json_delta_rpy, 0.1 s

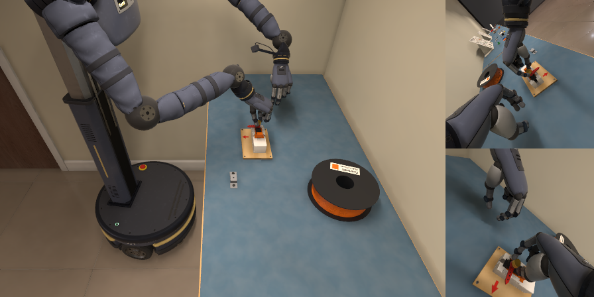R 566 -38 86, 0 0 -100, 98 17 0, 0, tips 4 38 124, 27 55 125, 6 45 70, -10 41 63, -22 40 57. L 619 93 102, 0 0 -100, -11 99 0, 26, tips 15 -27 125, 24 -67 126, 7 -68 125, -10 -40 66, -22 -39 59. Base. Camera 533 -863 729, -9 72 -69, 99 13 1

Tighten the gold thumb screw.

{}
